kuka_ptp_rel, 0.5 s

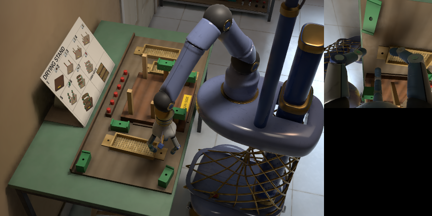R joints -60 28 2 113 0 39 79, 261 370 109, -1 0 -100, 95 -30 -1, 62, tips 0 -39 146, 34 19 146, -33 19 147. Torso joints 528. Base. Camera -87 1312 1420, 24 -63 -74, -93 -36 0

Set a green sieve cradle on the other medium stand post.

PTP_REL {A1 -4.99, A2 10.45, A3 2.45, A4 -12.46, A5 -3.33, A6 2.66, A7 -2.30}
GRIP(61.8)
